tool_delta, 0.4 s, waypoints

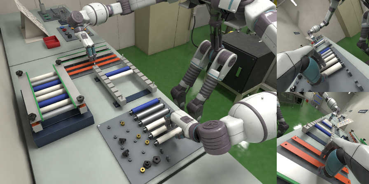R -316 670 1125, 1 100 -4, 53 -4 -85, 32, tips 22 32 153, 33 84 154, 9 85 154. L 158 668 517, -16 95 26, 51 30 -80, 26, tips 21 -35 153, 33 -81 155, 9 -81 155. Base. Camera 723, 0 66 76, 100 0 0

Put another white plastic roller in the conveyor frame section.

R500500500500500501501t500500500i500500500m500500500 L500500505500500500499t500500500i501501500 B499500500
